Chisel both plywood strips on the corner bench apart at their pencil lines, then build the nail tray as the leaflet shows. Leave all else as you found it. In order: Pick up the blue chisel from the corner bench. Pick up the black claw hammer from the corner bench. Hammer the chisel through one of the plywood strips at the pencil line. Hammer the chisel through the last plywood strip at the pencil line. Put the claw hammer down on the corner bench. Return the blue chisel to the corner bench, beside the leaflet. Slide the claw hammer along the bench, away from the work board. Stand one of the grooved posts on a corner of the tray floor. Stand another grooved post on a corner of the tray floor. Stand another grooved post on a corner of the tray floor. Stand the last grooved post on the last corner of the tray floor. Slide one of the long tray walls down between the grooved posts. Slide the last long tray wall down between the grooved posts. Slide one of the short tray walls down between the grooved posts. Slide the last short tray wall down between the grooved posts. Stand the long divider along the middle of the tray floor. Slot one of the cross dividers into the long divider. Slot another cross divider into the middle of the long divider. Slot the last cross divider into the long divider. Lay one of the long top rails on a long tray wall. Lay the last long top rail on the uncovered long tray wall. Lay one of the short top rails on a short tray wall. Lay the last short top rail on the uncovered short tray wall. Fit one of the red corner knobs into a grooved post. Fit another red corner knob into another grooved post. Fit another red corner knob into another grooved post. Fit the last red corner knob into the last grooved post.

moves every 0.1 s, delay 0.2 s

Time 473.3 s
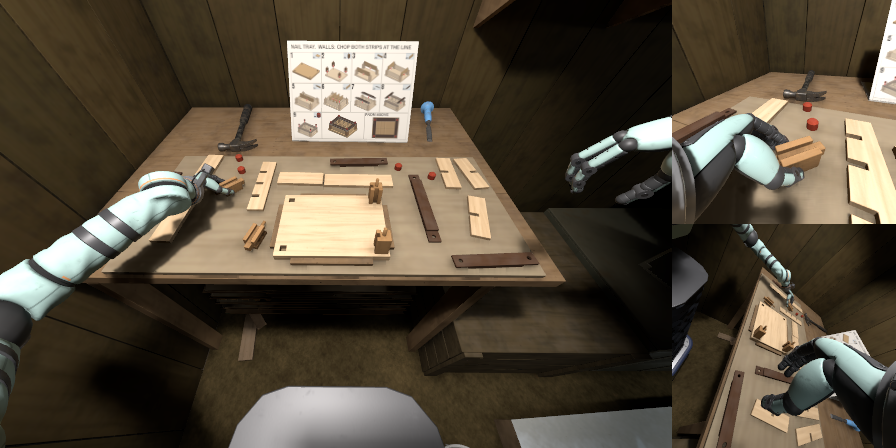C550 R589554303500600500412500548038t513514605i517565605m503565605e633538231 L425609369549574545568500426024t512481605i518447605m504442605e383581266 E501542

L512476488496504509500
L516484485495505513500t501491498
L518489483494506515500t501490498
L518490482494507516500t502489497i500506498
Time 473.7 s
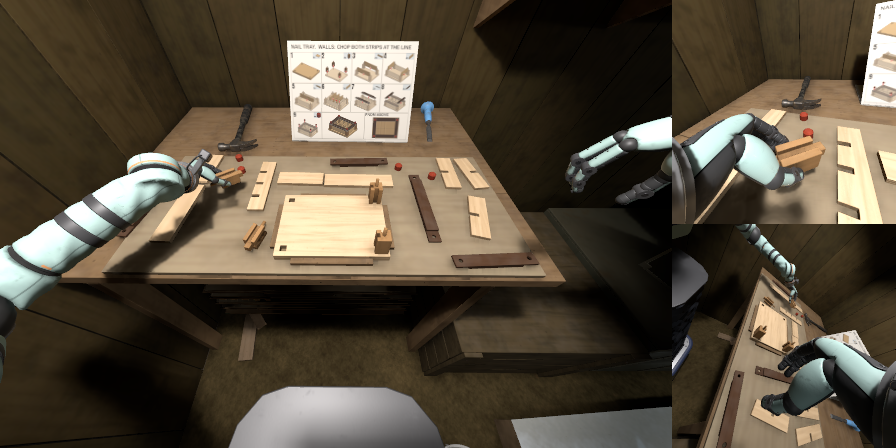C550 R589554303500600500412500548038t513514605i517565605m503565605e633538231 L428599365543581540564504424024t512481605i518447605m504442605e382575269 E501542

L518490481494507516500m499503499
L518490481493507516500
L519491481493506516500e509487516
L519491482493506515500
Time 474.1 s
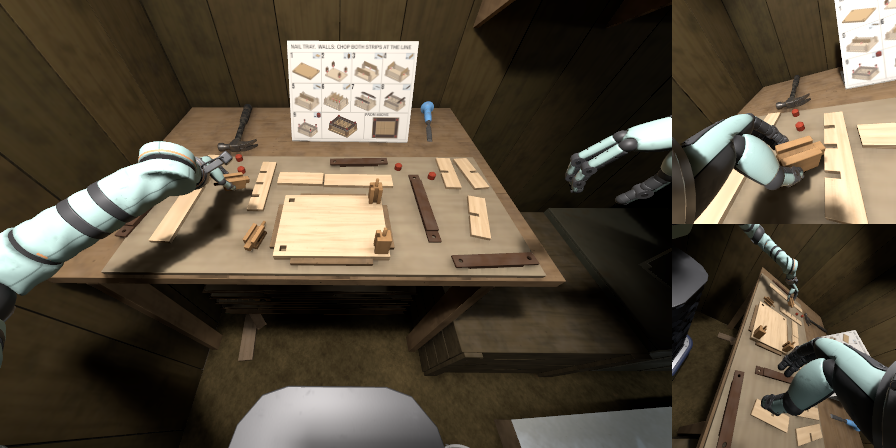C550 R589554303500600500412500548038t513514605i517565605m503565605e633538231 L435596357525592529554512417024t513481604i518447605m504442605e384570274 E501542

L519491482493506515500
L519491481494507516500
L519491481494507516500
L519491481493506516500
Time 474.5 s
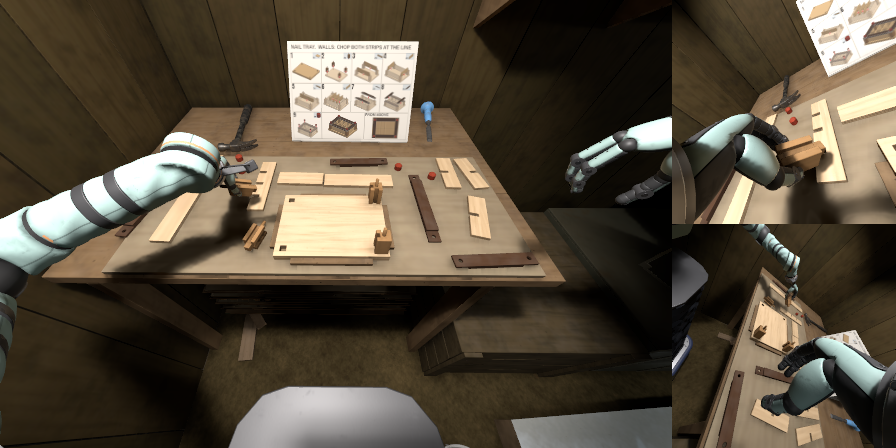C550 R589554303500600500412500548038t513514605i517565605m503565605e633538231 L443593349504598519543515411024t513481604i518447605m503442605e389565281 E501542

L519492482493506516500t500490498m501503499
L519492482493506515500
L519493481493506515500
L519494481494506516500e523473518
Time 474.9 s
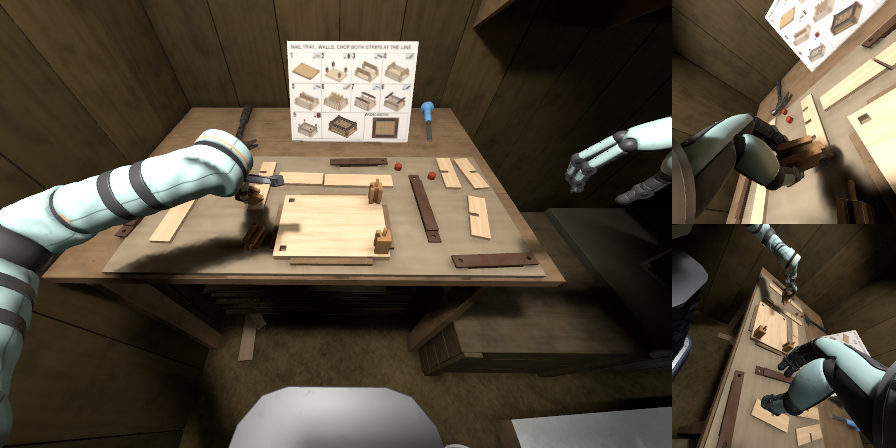C550 R589554303500600500412500548038t513514605i517565605m503565605e633538231 L452589340479597510529516405024t513481604i518447605m504442605e397559289 E501542

L519497481494506516500e525466517
L518499480493506515500e528464515
L518501480493506515500e531463513
L518502481493506516500e537467512
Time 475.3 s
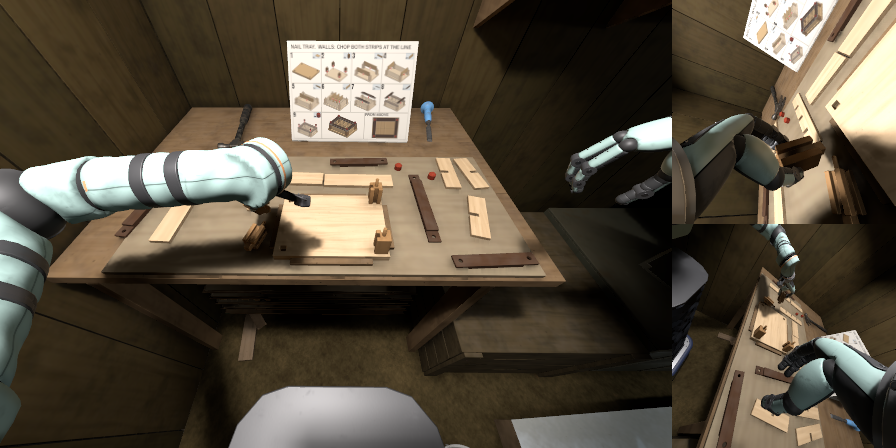C550 R589554303500600500412500548038t513514605i517565605m503565605e633538231 L459588331456590505516513402024t513481604i518447605m504441605e408545296 E501542

L518502481493506516500e540469509
L518502481494506515500e541474507
L516504482494506514500e542478504
L514507484494505512500e538484502
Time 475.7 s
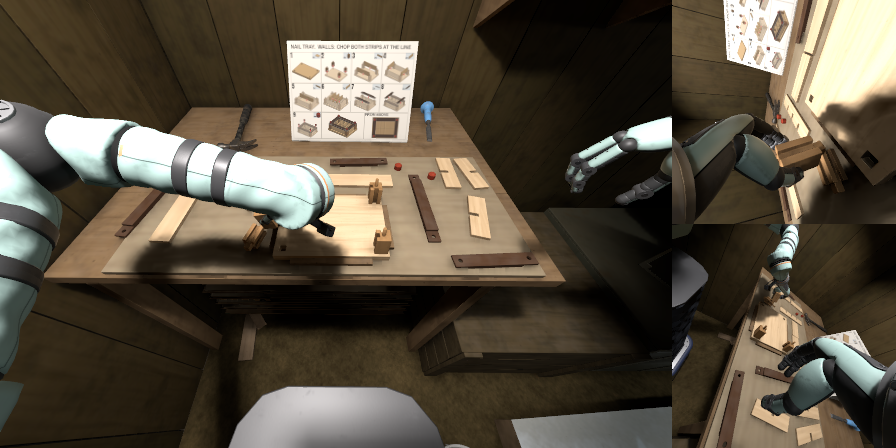C550 R589555303500600500412500548038t513514605i517565605m503565605e633539231 L466590324438578502505507400024t513481604i518447605m504441605e426531300 E501542

L510508489496503508500e530489500
L504511492498502504500e519499501
L501509496e509502501
L499507499t500491499i499505499e504503501
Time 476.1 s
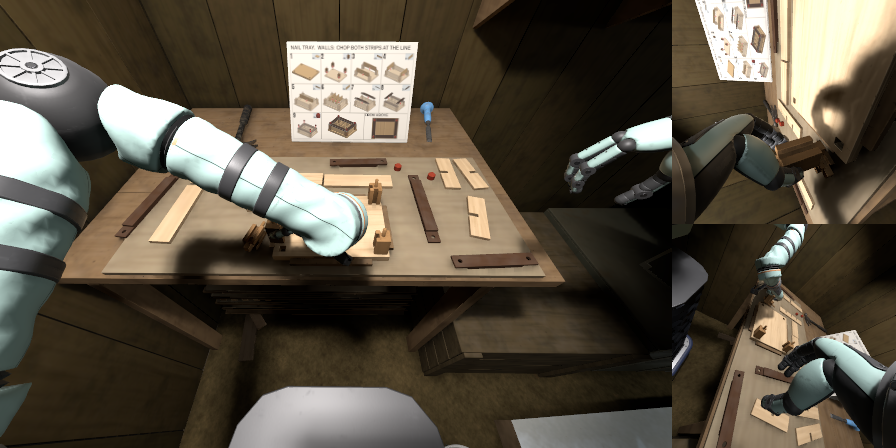C550 R589555303500600500412500548038t513514605i517565605m503565605e633538231 L471594319426567502498501400024t513481604i518447605m504441605e439526300 E501542

L499501500t500492499i499504499
Lt500493499
Li500504499
hold
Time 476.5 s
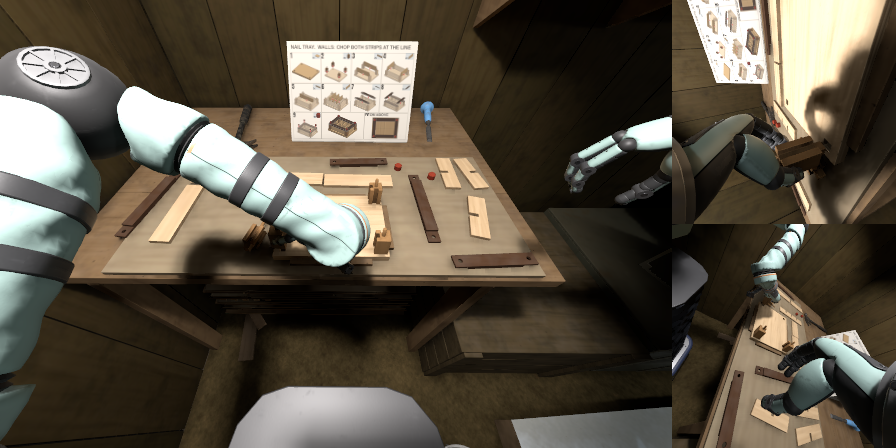C550 R589554303500600500412500548038t513514605i517565605m503565605e633538231 L471596318426567502498500400024t512481604i518447605m504442605e440526300 E501542

hold
L500499499500497500500
L500500499501495501500
L501500499501494501500
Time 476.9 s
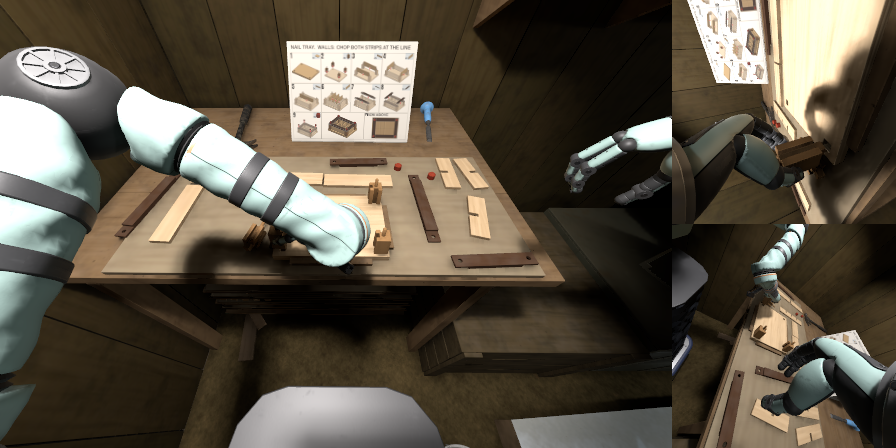C550 R589554303500600500412500548038t513514605i517565605m503565605e633538231 L471596318426567501498500400024t512481604i518447605m504442605e441525300 E501542

L501499499501494500500e513495498
L500499499
hold
hold
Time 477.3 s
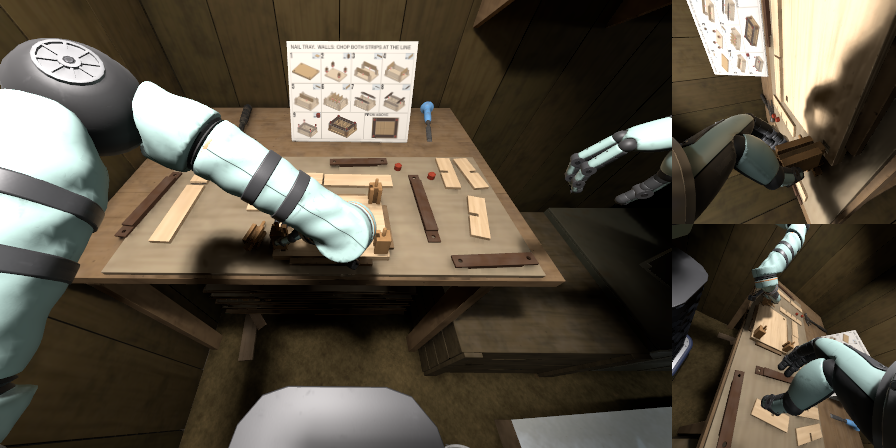C550 R589554303500600500412500548038t513514605i517565605m503565605e633538231 L472596318425566496507502400024t512481604i518447605m504442605e445523299 E501542

hold
hold
hold
L499499498
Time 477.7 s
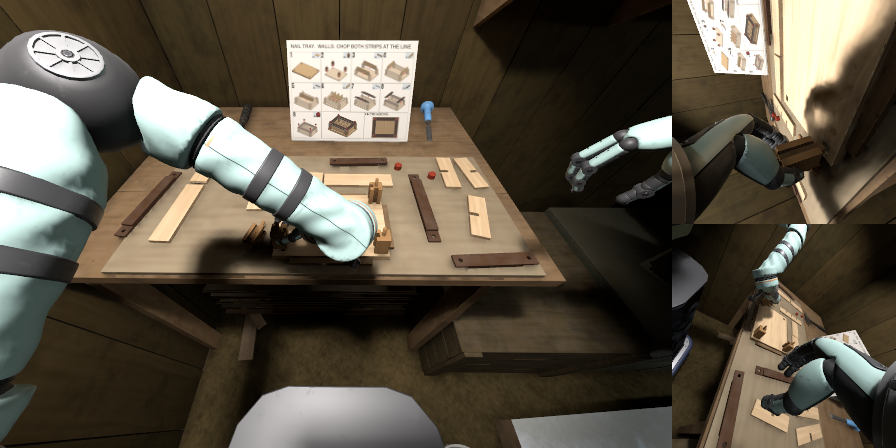C550 R589554303500600500412500548038t513514605i517565605m503565605e633538231 L472596318425566496507501400024t512481604i518447605m504442605e445523299 E501542

L499500498501500501500
L499501499
L499502499
L499503499
L499503499
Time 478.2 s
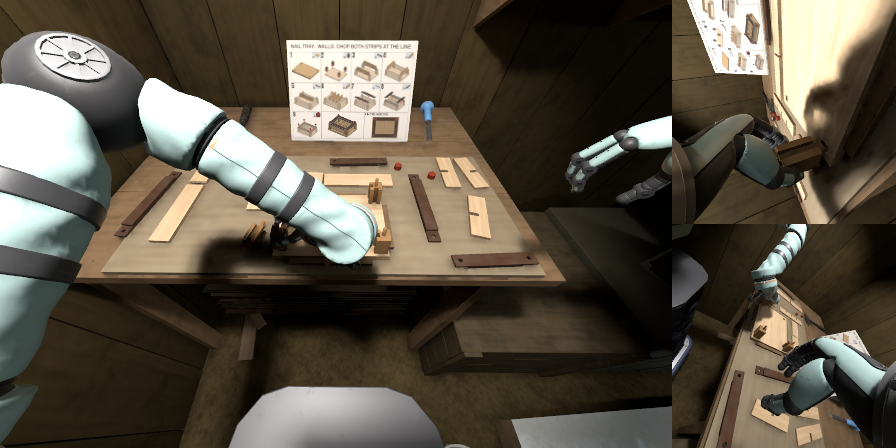C550 R589554303500600500412500548038t513514605i517565605m503565605e633538231 L472597318425566496507502400024t512481604i518447605m504442605e446523299 E501542

L499504499
L499505498t502492498
L499506498t503491498
L499506498t503490498i500506499
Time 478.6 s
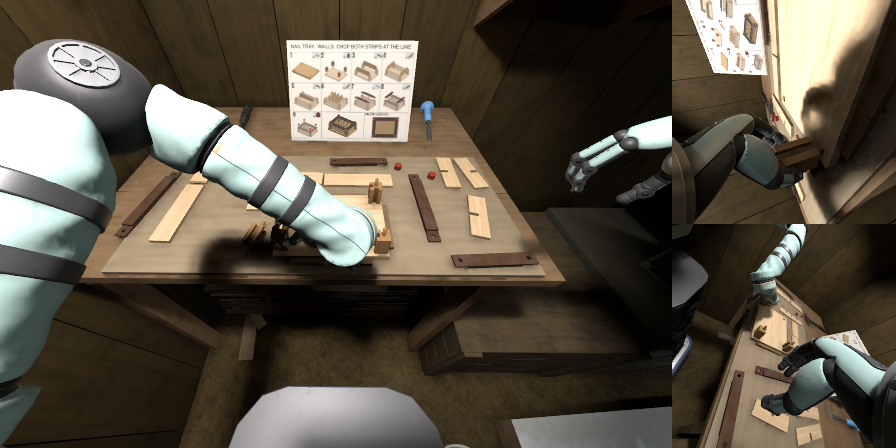C550 R589554303500600500412500548038t513514605i517565605m503565605e633538231 L472599318425566497507502400024t511481604i518447605m504441605e447525300 E501542

L499504499t503489498i500506498m500504499
hold
Lt503490498
hold
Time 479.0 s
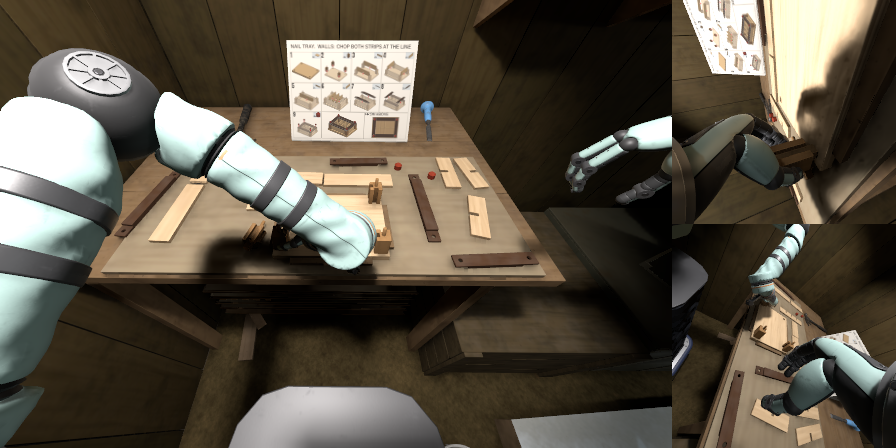C550 R589554303500600500412500548038t513514605i517565605m503565605e633538231 L472601318425566497507502400024t512480604i518446605m504441605e447526300 E501542

hold
L499499499
hold
L499499499
hold
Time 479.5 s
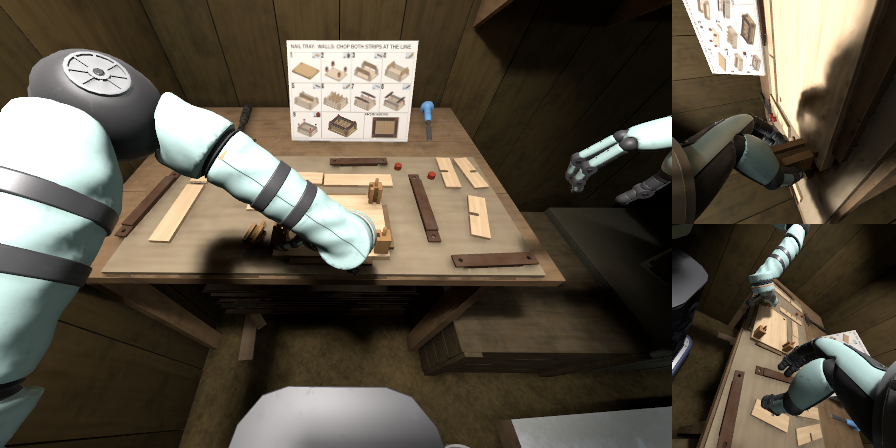C550 R589554303500600500412500548038t513514605i517565605m503565605e633538231 L472601318425566496507502400024t512480604i518446605m504441605e447526300 E501542

hold
L499499499
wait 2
R494500499500501502500t500499500i500501500m500501500 Lt502493499i499505499m500503499
R488503501499502505500 Lt501498500i500501500m500501500
R478506503498503510500 Lt500501500i500499500m500499500
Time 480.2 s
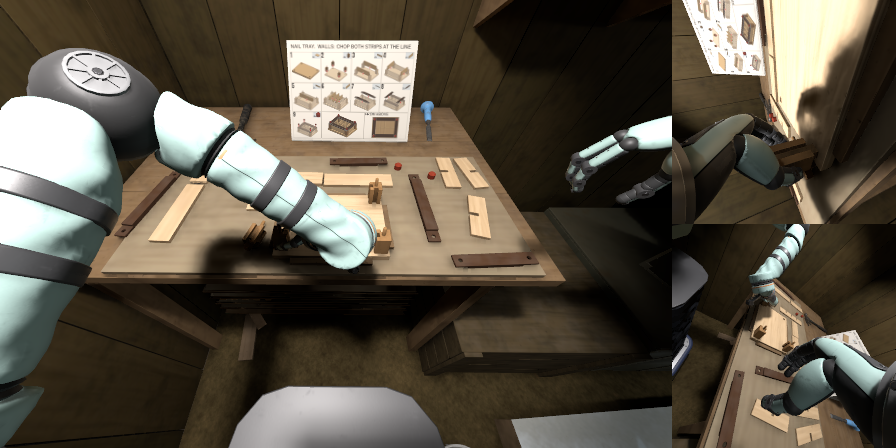C550 R588554303499600500412499548038t513514605i517565605m503565605e633538231 L472601318425566496507502400024t512480604i518446605m504441605e447526300 E501542

R469509505497504514500 L499498499t500501500i500498500m500498500
R465511506497505516500e502519510 L498495499t500502500i500497500m500498500
R463511507497505517500e502531516 L498491498t500502500i500497500m500497500
R461512507498505518500 L498482498t500506500i500491500m500494500
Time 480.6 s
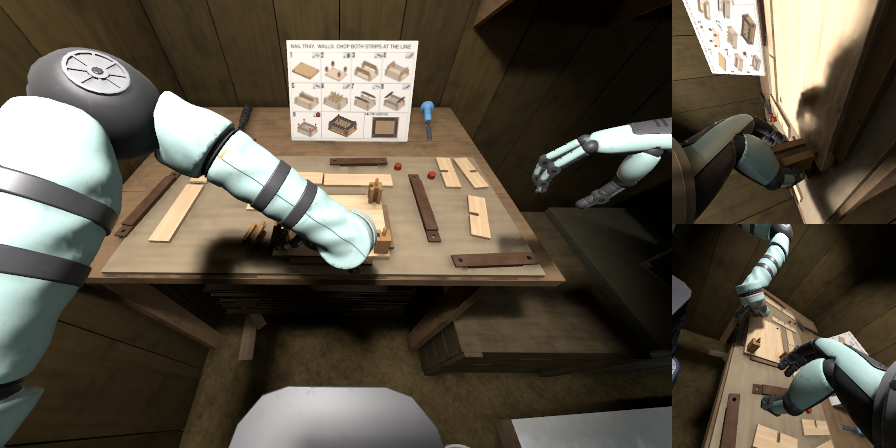C550 R576559305480598496417485554040t513513605i517565605m503565605e633542233 L472600318425566496507502400028t512482604i518444606m504439605e447526300 E501542

R461512507497505518500 L497474500500501499500i500491500m500496500
R460512506496504517500 L493472502499503496500t501503500
R457513507495502516500 L487477503498504493500
R454514509494500514500 L481483506497507489500e447510498
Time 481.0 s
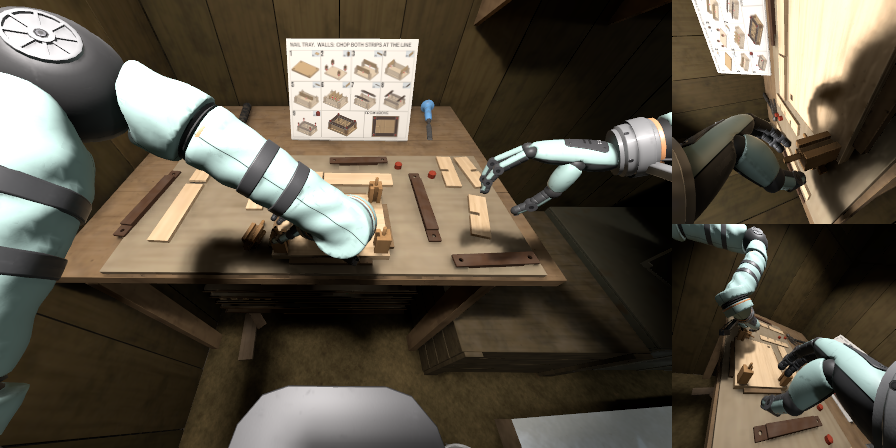C551 R556565309453588493428467561040t513513605i517565605m503565605e632554240 L470589319428569498503501400040t512487604i518435606m504435605e441518298 E501542

R452515510492498512500 L478487509496509487500
R451516510491496512500 L475488510496509486500
R451516510491496512500 L475488510496509486500
R451515509491496510500 L476489509497509486500
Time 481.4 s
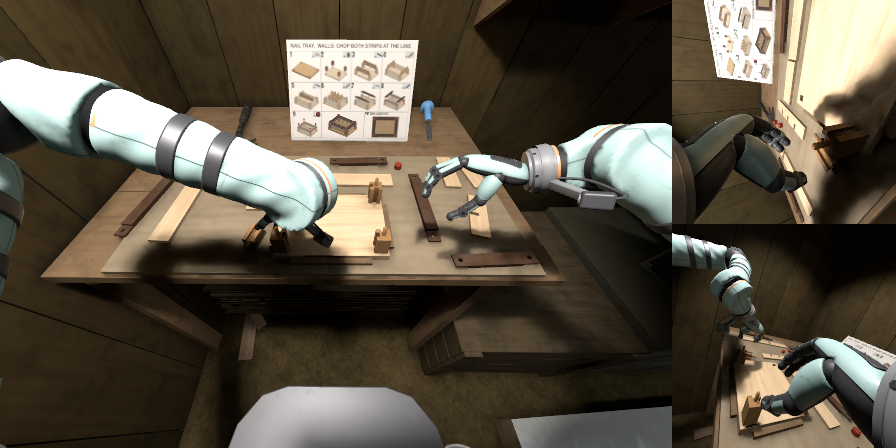C551 R538571313440578481432462563040t513513605i517565605m503565605e626567255 L463585322441580502492496400040t513487604i518434606m504435605e416524295 E501542

R451515509492495507500 L476489509497509486500
R451515509493493503500 L475488509497510486500
R450515510493492500500 L475488510497510486500
R449515510493491498500 L475489510497510486500
